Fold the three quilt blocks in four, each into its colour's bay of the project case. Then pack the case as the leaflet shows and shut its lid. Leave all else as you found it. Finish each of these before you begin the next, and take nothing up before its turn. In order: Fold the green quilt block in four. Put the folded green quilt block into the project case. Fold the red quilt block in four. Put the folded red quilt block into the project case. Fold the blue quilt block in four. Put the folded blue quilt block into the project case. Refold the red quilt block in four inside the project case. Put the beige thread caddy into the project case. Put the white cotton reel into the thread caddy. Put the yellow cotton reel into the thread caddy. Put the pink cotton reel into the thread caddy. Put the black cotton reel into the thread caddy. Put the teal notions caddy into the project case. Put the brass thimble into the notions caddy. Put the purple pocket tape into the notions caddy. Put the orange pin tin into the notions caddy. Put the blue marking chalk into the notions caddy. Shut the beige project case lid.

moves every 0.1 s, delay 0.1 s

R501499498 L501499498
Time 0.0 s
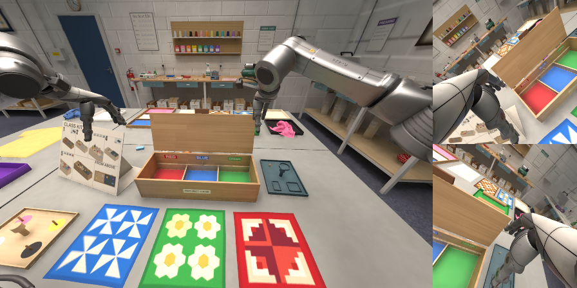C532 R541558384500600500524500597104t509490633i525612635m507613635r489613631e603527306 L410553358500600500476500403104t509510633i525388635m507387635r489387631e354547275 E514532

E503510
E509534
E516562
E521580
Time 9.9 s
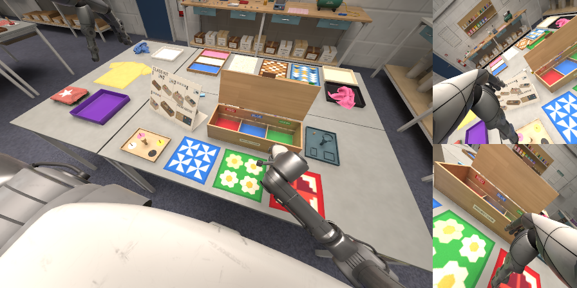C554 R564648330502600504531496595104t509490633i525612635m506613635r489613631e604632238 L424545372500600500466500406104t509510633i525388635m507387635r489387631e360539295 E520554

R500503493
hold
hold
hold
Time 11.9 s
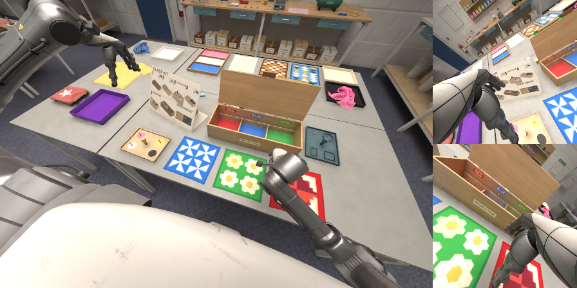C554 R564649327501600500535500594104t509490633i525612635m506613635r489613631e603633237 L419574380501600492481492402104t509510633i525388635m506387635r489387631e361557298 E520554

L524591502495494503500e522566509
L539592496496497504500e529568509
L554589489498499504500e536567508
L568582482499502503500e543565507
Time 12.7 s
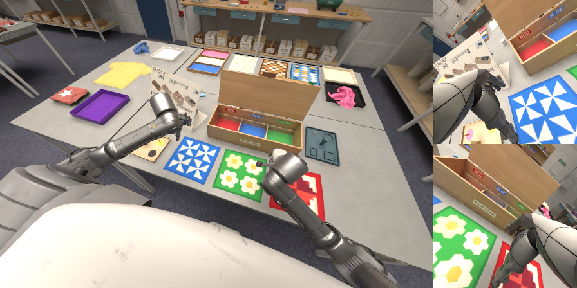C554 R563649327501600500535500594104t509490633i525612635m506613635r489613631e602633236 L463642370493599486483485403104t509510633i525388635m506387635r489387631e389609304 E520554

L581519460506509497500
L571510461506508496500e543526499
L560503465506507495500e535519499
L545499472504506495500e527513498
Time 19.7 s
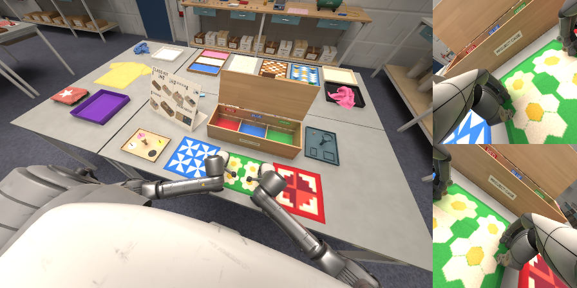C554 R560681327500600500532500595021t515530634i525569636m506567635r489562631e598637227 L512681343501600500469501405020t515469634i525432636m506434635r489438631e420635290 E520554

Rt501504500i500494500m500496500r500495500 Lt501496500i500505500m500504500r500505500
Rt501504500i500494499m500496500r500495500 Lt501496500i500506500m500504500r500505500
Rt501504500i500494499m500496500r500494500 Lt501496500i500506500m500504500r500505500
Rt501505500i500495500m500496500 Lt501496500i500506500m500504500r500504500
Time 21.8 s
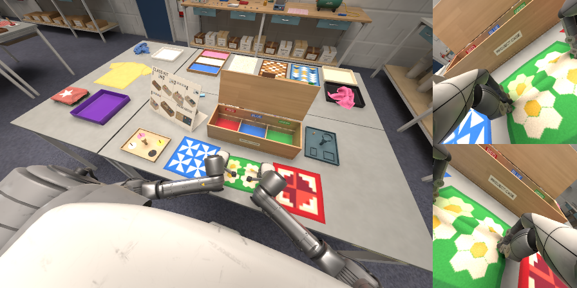C554 R560681327500600500532500595000t518548633i526553635m506552635r489551632e598637227 L512681343500600500469500405000t517460635i525446636m504445636r489448632e420635290 E520554

Rt505540475 Lt507452472
R500500499t505539475 L500500500t507452472
R500495499t505539475e504498503 L500495499t507452472e499498505
R501487500t505539475 L499488499t507452472
R500480499t505539475i491473485 L499481499t507452472
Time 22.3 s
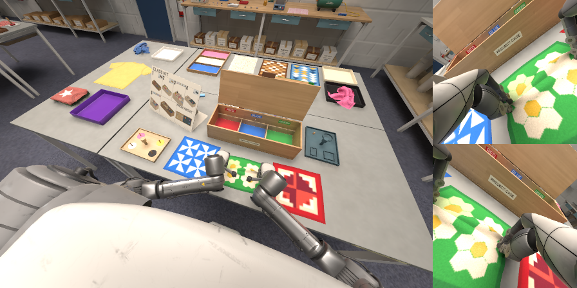C554 R560680327500600500532500595000t518549632i526554636m505551635r489551632e598636227 L512680342500600500469500405000t517460635i526445636m504446635r489448632e420635291 E520554

R499478498t505538475 L499478499t507452472
R499479499t505538475 L500479499t507452472
R499480499498500501500t505538475 L500480499498500501500t507453472
R499479499497500501500t505538476 L500480498497500501500t507453472
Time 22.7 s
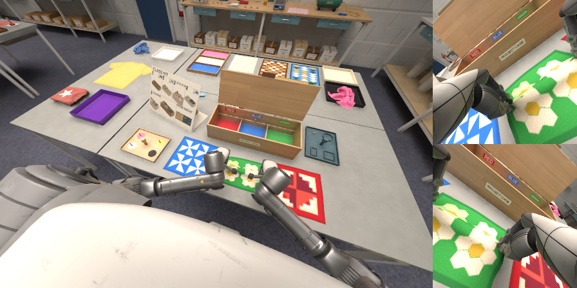C554 R560671326500600500532500595000t519550632i526554636m505551635r489551632e599636229 L512671342500600500469500405000t517459635i526445636m504446635r489448632e420634292 E520554

R499479497497500501500t505538476 L499479496497500501500t507453472
R498480495497500501500t505538476e504497509 L498480495497500501500t507453472e503497509
R498480493497500501500t505538476 L498480493497500501500t507453472e504497510
R498481492497500500500t505538476 L498481492497500502500t507453472
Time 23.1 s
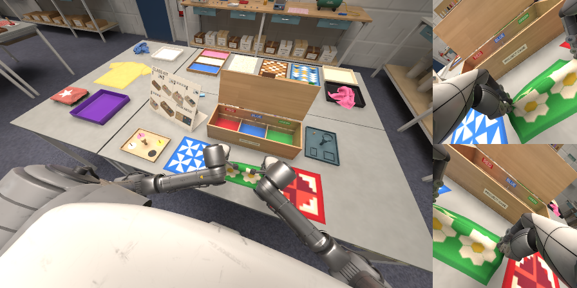C554 R559663325498600496532505595000t519550632i527554636m505551635r489551632e600635232 L511663341499600496469496405000t517459635i526445636m504446635r489448632e421633295 E520554

R497482490496500501500t505538476 L497481490497500502500t507453472
R496481489496500501500t505538476 L497481489497500501500t507453472
R495481488497499501500t505538475 L496481488497500501500t507453472
R495481488497499501500t505538475 L496482488497500501500t507453472
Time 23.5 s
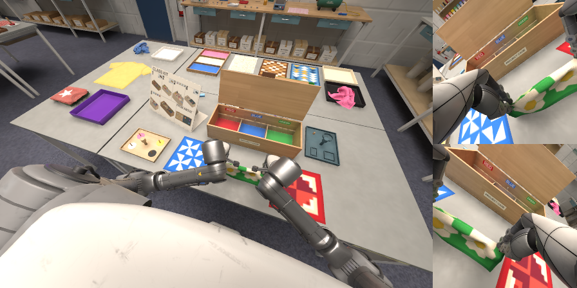C554 R558655321497600491532510594000t519550632i527554636m505551635r489551632e599634234 L510655337498600492469491405000t517459635i526445636m504446635r489448632e423633297 E520554

R496484489497500501500t505538476 L496484489497500501500t507453472
R497488491497500500500t505538476 L497488490497500502500t507453472
R498492493t505538476 L498492493t507453472
Rt505538476 L499496497t507453472
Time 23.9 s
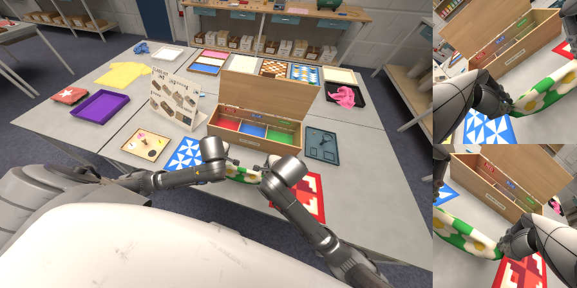C554 R556648317496599487531513594000t519550632i527554636m505551635r489551632e598635236 L508648332496599488469487406000t517459635i526445636m504446635r489448632e425633298 E520554

Rt505538475 Lt507453472
Rt505538475 Lt507453472
Rt505538475 Lt507453472
Rt505538476 Lt507453472
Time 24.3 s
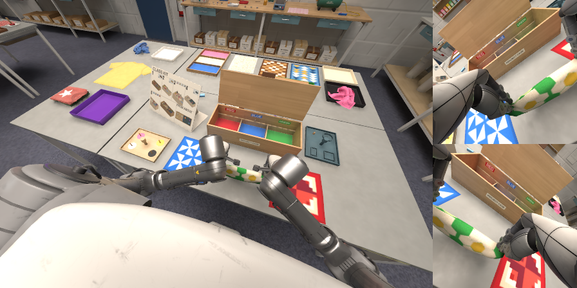C554 R556647316496599486531514594000t519550632i527554636m505551635r489551632e598635237 L508647332495599487469486406000t517459635i526445636m504446635r489448632e425633298 E520554

Rt505538476 Lt507453472
Rt505538475 Lt507453472
R500502499t505538475 L500502499t507453472
R500507500499500501500t505538475 L500507499499500500500t507453472
R500512500498500501500t505538476 L500512500498500500500t507453472
R500515501498500501500t505538476 L501515501498500500500t507453472
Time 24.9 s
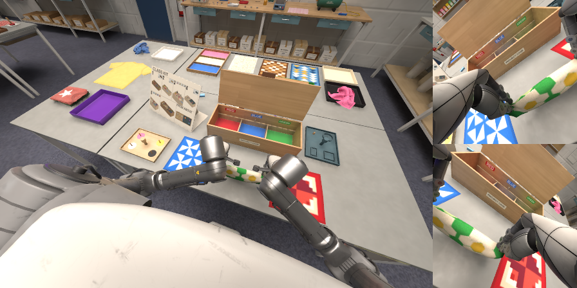C554 R556649316495599486531515594000t519550632i527554636m505551635r489551632e598635236 L508649332495599486469486406000t517459635i526445636m504446635r489448632e425634297 E520554

R501516503498500501500t505538475 L501516503498500501500t507453472e497498501
R502515505498500501500t505538475 L502515505498500501500t507453472
R503514508498500500500t505538476m500487492 L503514508498500501500t507453472
R504514510498500500500t505538476e503498507 L504513510498500500500t507453472
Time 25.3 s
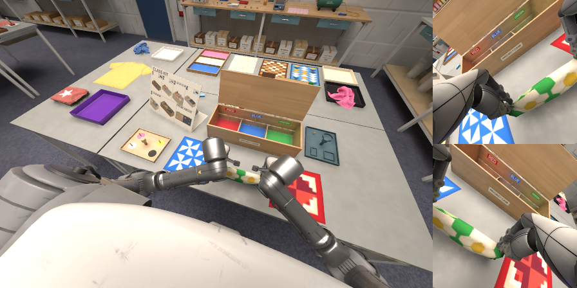C554 R557656318494598482531519593000t519550632i527554636m505551635r489551632e598635235 L509656333494598483470482406000t517459635i526445636m504446635r489448632e424634297 E520554

R504513512498500501500t505538476e503497508 L504512512498500500500t507453472
R504512513t505538476e502497508 L504512513498500500500t507453472
R504511512499500501500t505538475 L504512513498500501500t507453472
R504511511498500501500t505538475 L504511512498500501500t507453472
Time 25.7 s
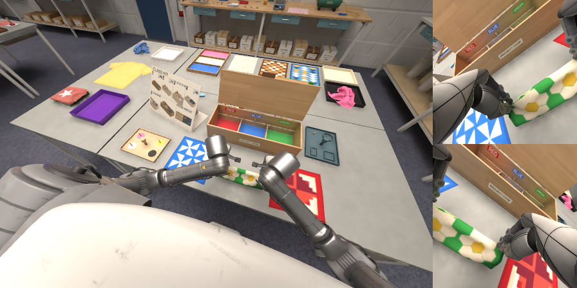C554 R558662323493598479531522593000t519550632i527554636m506551635r489551632e599634238 L510662338493598479470478407000t517459635i526445636m504446635r489448632e426633299 E520554

R504511512498500501500t505538476 L504510511498500500500t507453472
R505511512498500501500t505538476 L504511512498500500500t507453472
R505510512498500501500t505538475 L504511512498500501500t507453472
R504510513498500501500t505538475 L504511512498500501500t507453472
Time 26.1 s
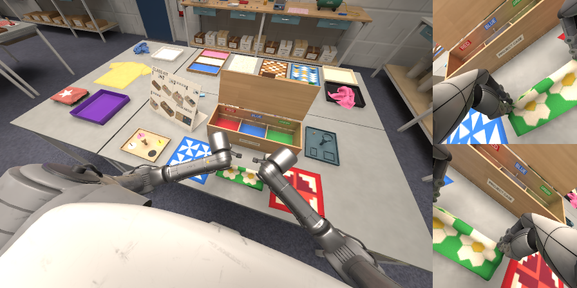C554 R560667328492596475530526592000t519550632i527554636m506551635r489551632e598633242 L512667344492597475470474408000t517459635i526445636m504446635r489448632e428632301 E520554

R504510513t505538475 L504510513498500500500t507453472
R504510513498500500500t505538476 L504510513498500500500t507453472
R505510513498501500500t505538476 L504509513498500500500t507453472
R505509514498501501500t505538475 L504509513498500501500t507453472
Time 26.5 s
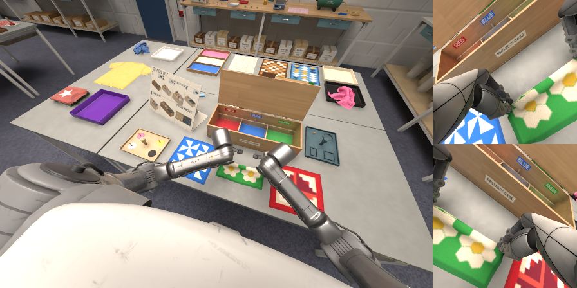C554 R562672334491595471530530591000t519550632i527554636m506551635r489551632e597632246 L514672349491595472470470409000t517459635i526445636m504446635r489448632e431631304 E520554

R504509513t505538475 L505509513t507453472
R504508513499500501500t505538475 L505509514499500500500t507453472
R504507511499500501500t505538476 L504508512498500500500t507454473
R503506509499500500500t505538476 L503505509t507454473m501513493
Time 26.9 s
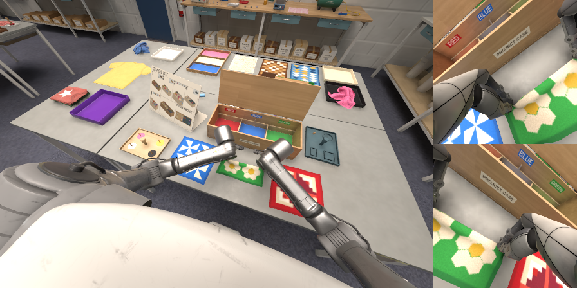C554 R564676340489594469530533589000t519550632i527554636m506551635r489551632e596631251 L516676355490594469470467410000t517458634i526445636m504447635r489448632e435630308 E520554

R502503505t505538475 L502502505500500500500t507454473
R501500501500500500500t505538475 Lt507454473
R500499499t505538475 L500499499t507454473
Rt505538476 Lt507454472
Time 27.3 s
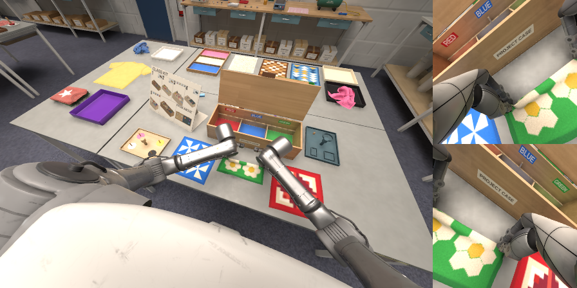C554 R565678342489594467530535589000t519550632i527554636m506551635r489551632e596630253 L517678358489594467471466411000t517458634i526445636m505447635r489448632e437629309 E520554

Rt505538476 Lt507454472
Rt505538475 Lt507454473
Rt505538475 Lt507454473
Rt505538475 Lt507454473
Rt505538476 Lt507454472
Rt505538476 Lt507454472
Rt505538475 Lt507454472
Rt505538475 Lt507454472
Rt505538475 Lt507454472
Rt505538476 Lt507454472
Rt505538476 Lt507454472
Rt505538475 Lt507454472
Rt505538475 Lt507454472
Rt505538475 Lt507454472
Rt505538476 Lt507454473
Rt505538476 Lt507454473
Rt505538475 Lt507454472
Rt505538475 Lt507454472
Rt505538475 Lt507454472
Rt505538475 Lt507454472
Rt505536478i491474486m499487492r500501500 Lt506456475i492527486m501512493
R500499500t502520489i495486493m500497496r500507500 L500499500t503471486i496514493m501503496r500493500
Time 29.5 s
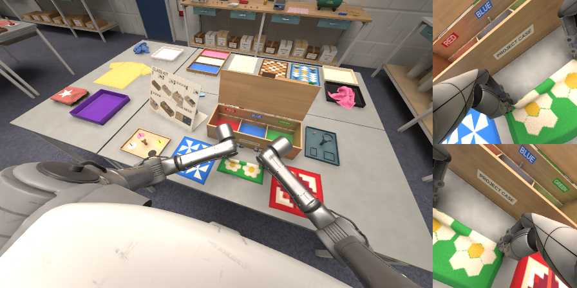C554 R565678342489594467530534589000t519550632i527554636m506551635r489551632e596630254 L517678358489594468471466411000t517458634i526445636m505447635r489448632e437629309 E520554

Rt498494500i498504499m501513500r500514500 Lt500497497i499494500m501490500r500488501
R500499500t496479502i499515500m500516500r500517501 L500499501t498512500i500484501m502485501r500480500
R501499500t496475503i499514500m500518501r500510499 Lt497516501i500484499m502483501r500486500
Rt497480502i499511500m500513500r500508500 L500499500i499488499r500492499
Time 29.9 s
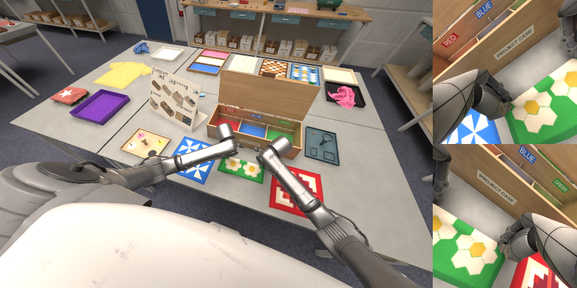C554 R565678343489594467530534589000t518546632i526561635m506561635r489564632e596630254 L517678359489594468470466411004t517457633i526438636m505438635r489436632e437629309 E520554

R500499500t499494500m500505500 L500499500t499505500i499497499m501496500r500497500
R500499501t500501500r500503500 L500499501
hold
Rm500499500
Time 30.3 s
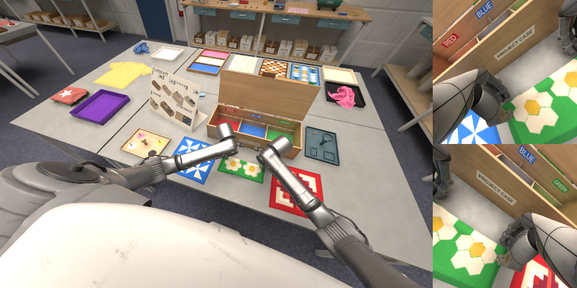C554 R565678343489594467530534589028t515528634i525572636m506573635r489572632e596630254 L517678359489594468470466411027t515471634i525428635m507428635r489428631e437629310 E520554

hold
hold
R501496502501500500500 L501496502501500500500
R502494505503500499500 L502493505502500499500
R502491505504500498500 L502491506504500499500
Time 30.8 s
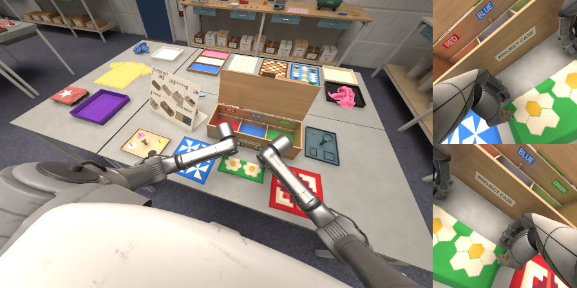C554 R566677344489594468530533589026t515530634i525572636m506572635r489572631e596629255 L518677360490594468470467410026t515471634i525428635m506428635r489428631e437629310 E520554

R502489504504500498500 L502489504505500499500
R501488502505500499500 L501488501505500498500e496498503
R500487499506500499500 L500487499505500498500
R500487498505500498500 L499487498505500498500
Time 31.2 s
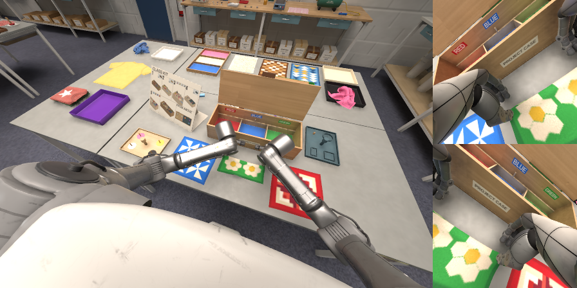C554 R566673346491596475531527591026t515530634i525572636m506572635r489572631e597629254 L518673362492596475470474408026t515471634i525428635m506428635r489428631e436628311 E520554

R499486498505500498500e505498498 L500486498506500498500
R499486498505500498500 L500486498505500498500
R499485498505499498500 L499485498505500499500
R500487498504500499500 L499487498504500499500
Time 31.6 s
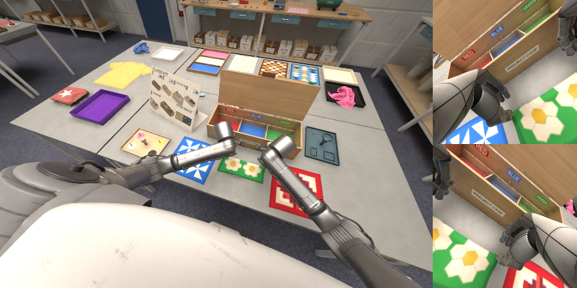C554 R566667346494598482531518593026t515530634i525572636m506572635r489572631e599629252 L519667362495598483469482407026t515471634i525428635m506428635r489428631e434629310 E520554

R500490499503500499500 L499490498503500499500
R500494499502500499500 L499494499
hold
hold
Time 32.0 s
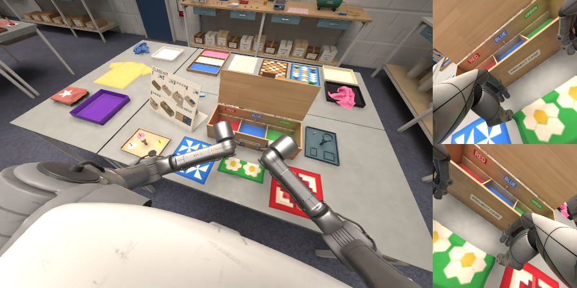C554 R566664346496599487531514594026t515530634i525572636m506572635r489572631e599629251 L518664362496599486469486406026t515471634i525428635m506428635r489428631e433629310 E520554

hold
R497499499501496500500t499496500i500504500m500504500r500504500 L497497500501500500500t500502500i500498500m500498500r500498500
R494499498501492500500 L493495500502500499500
R492499496502488501500 L488493500502500499500m500499500
R491499496503485501500 L486492501502500499500
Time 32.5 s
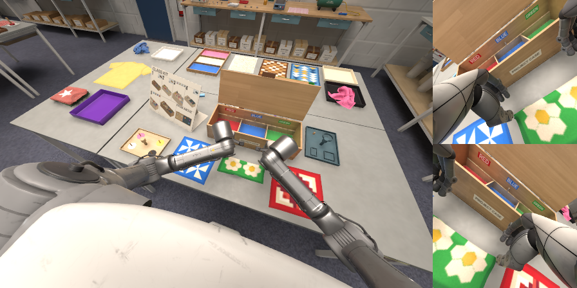C554 R565664346497599487526514596032t515527634i525575636m506575635r489575631e600629251 L517663362496599488469487406029t515472634i525427635m507426635r489426631e431628309 E520554

R491499496503484500500 L486491501502500499500
R490499496502484500500 L485492501502500500500
R490499496502484501500 L486492500502500500500
R490499496503484501500 L486492500502500499500
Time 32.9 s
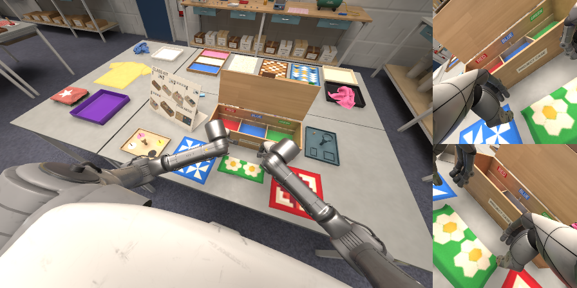C554 R561664345499599490503510599034t514526634i525576636m506576635r489576631e605627249 L511660363497600491469490406030t515472634i525426635m507426635r489426631e426628308 E520554

R490499496503484501500 L487492500503500499500
R490499496502485501500 L487492500
R490499496502485501500 L487492500502500500500e487495500
R491499496503484501500 L487492499502500499500e487495500
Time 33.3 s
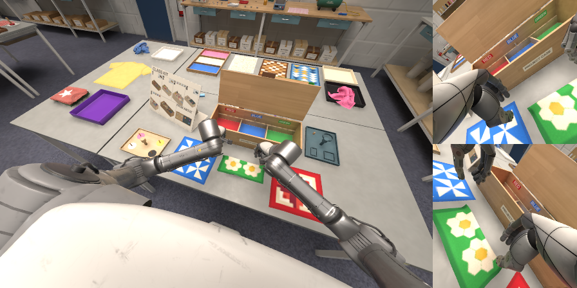C554 R557664344501600494480506598034t514526634i525576636m506576635r489576631e609625248 L505657364498600494469494405030t515472634i525426635m507426635r489426631e420627307 E520554

R490499497503484501500 L487492499503500499500
R490499497502484501500 L488492499
R490499496502484501500 L488492499502500500500
R490499496502485501500 L489493499502500499500
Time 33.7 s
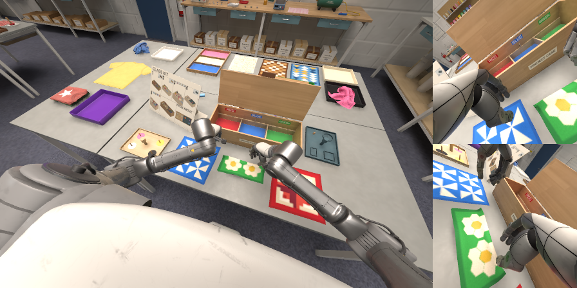C554 R553664343501600497457503590034t514526634i525576636m506576635r489576631e614622249 L500653364499600498469498405030t515472634i525426635m507426635r489426631e414625305 E520554

R490500497502485501500 L489493499
R490501497501484501500 L489493498501500500500
R489503497500484501500 L490493498
R490505497500484500500 L490492499
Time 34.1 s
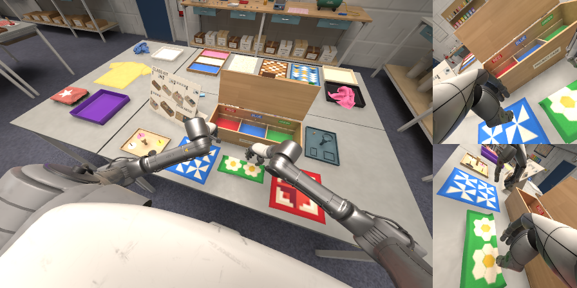C554 R548664342501600500437500578034t514526634i525576636m506576635r489576631e617617252 L495651364500600500468500405030t515472634i525426635m507426635r489426631e409624304 E520554

R490507497500484500500 L490492499
R489509497500484501500 L490493498
R488509497500484501500 L490493497
R489510497500484500500 L491492498
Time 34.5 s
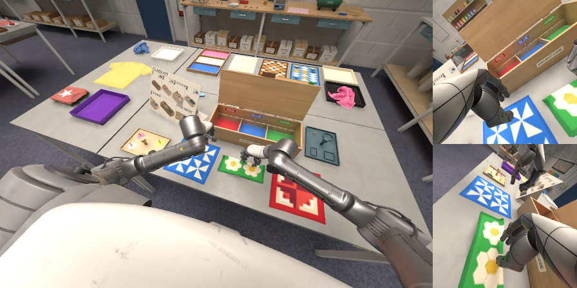C554 R543668341500600500420500560034t514526634i525576636m506576635r489576631e619613258 L491648364500600500469500405030t515472634i525426635m507426635r489426631e406623303 E520554

R489511497499484500500 L491493498
R489512498499485500500 L492493497
R491510498500487501500 L493494497
R493507497500490501500e497493513 L495496498
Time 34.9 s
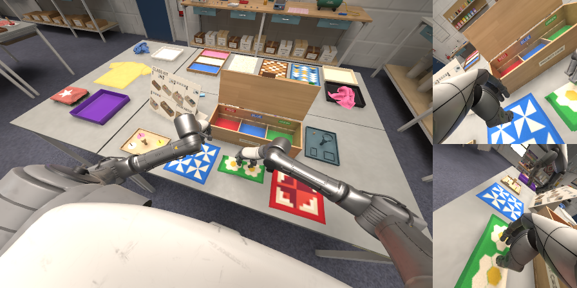C554 R539673340501600500408501540034t514526634i525576636m506576635r489576631e617609265 L487645363500600500469500405030t515472634i525426635m507426635r489426631e402621302 E520554

L498497498
R499500499500499500500
hold
hold
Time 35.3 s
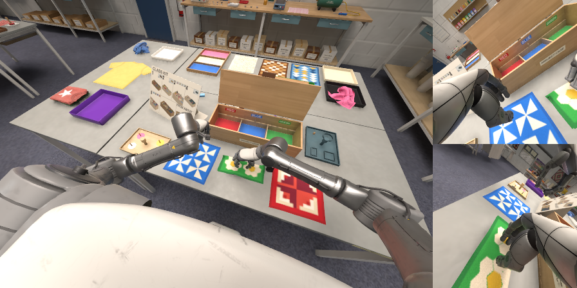C554 R537675339500600500405500531034t514526634i525576636m506576635r489576631e617607269 L486644363500600500469500405030t515472634i525426635m507426635r489426631e401620302 E520554

R501501499
R501503499
R500505499
R500506499 L500499499
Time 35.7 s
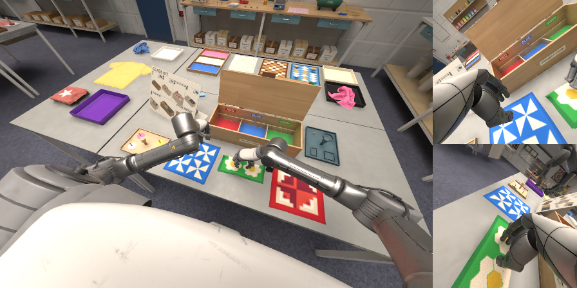C554 R537676340500600500405500531034t514526634i525576636m506576635r489576631e617608268 L486644363500600500469500405030t515472634i525426635m507426635r489426631e401620302 E520554

R500506498
R500506498
R500506499
R500506499
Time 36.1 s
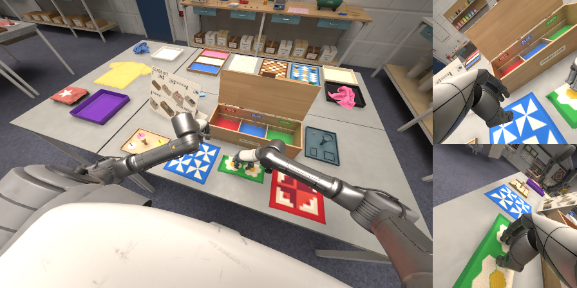C554 R537679339500600500405500531034t514526634i525576636m506576635r489576631e616609268 L486644363500600500469500405030t515472634i525426635m507426635r489426631e401620302 E520554

R500505498
R501503498
Rt500501500
hold
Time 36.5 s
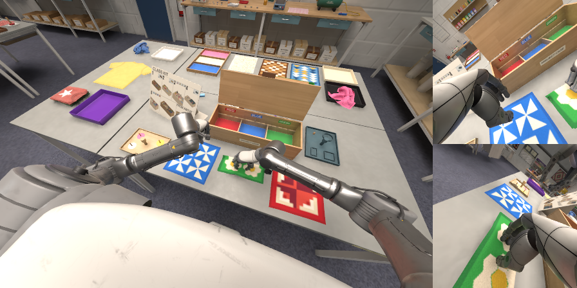C554 R537680340500600500405500531034t514526634i525576635m506576635r489576631e615610268 L486644363500600500469500405030t515472634i525426635m507426635r489426631e401620302 E520554

Ri500499500
hold
R500502499t500502500i500498500m500499500r500499500
Rt501505500i500495500m500496500r500495500
Ri500495500
Rt501505500i500494500m500495500r500495500
Rt501505500i500494500m500495500r500495500
